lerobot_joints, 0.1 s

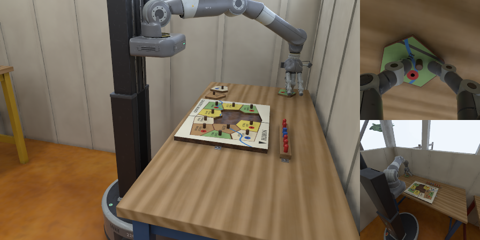R joints -32 79 -11 42 -7 70 84, 718 352 37, 0 0 -100, 19 -98 0, 26, tips 0 -26 176, 30 125 157, 0 23 178, -30 124 157. Torso joints 916. Base. Camera 586 -1352 517, -27 88 -39, 96 29 1
{"j1.pos": -32.1, "j2.pos": 78.9, "j3.pos": -10.6, "j4.pos": 42.2, "j5.pos": -7.3, "j6.pos": 69.9, "j7.pos": 83.5, "grip.pos": 17, "thumb_x.pos": 0.0, "thumb_y.pos": -26.0, "thumb_z.pos": 176.1, "index_x.pos": 30.3, "index_y.pos": 124.5, "index_z.pos": 157.1, "middle_x.pos": 0.0, "middle_y.pos": 22.9, "middle_z.pos": 177.8, "ring_x.pos": -30.3, "ring_y.pos": 124.1, "ring_z.pos": 157.5, "t1.pos": 916.4, "forward.pos": 0.0, "left.pos": 0.0, "turn_left.pos": 0.0}

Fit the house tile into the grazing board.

{"j1.pos": -32.1, "j2.pos": 78.9, "j3.pos": -10.6, "j4.pos": 42.2, "j5.pos": -7.3, "j6.pos": 69.9, "j7.pos": 83.5, "grip.pos": 13, "thumb_x.pos": 0.0, "thumb_y.pos": -20.0, "thumb_z.pos": 176.1, "index_x.pos": 30.3, "index_y.pos": 125.1, "index_z.pos": 157.1, "middle_x.pos": 0.0, "middle_y.pos": 18.9, "middle_z.pos": 178.8, "ring_x.pos": -30.3, "ring_y.pos": 125.6, "ring_z.pos": 156.6, "t1.pos": 916.4, "forward.pos": 0.0, "left.pos": 0.0, "turn_left.pos": 0.0}
